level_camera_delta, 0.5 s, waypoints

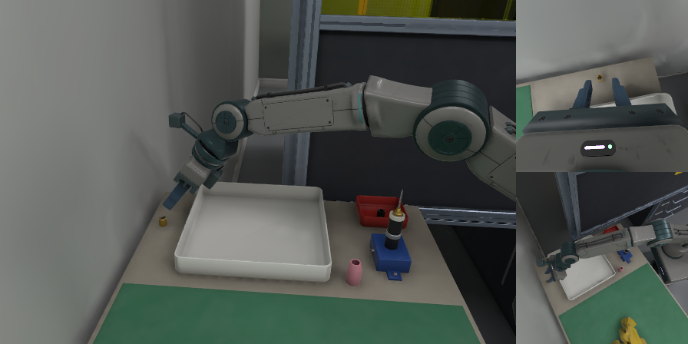R -161 454 747, -57 81 11, 19 0 98, 35. Camera 523, 1 46 89, 100 -2 0

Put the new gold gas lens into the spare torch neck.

R475550500500500501500
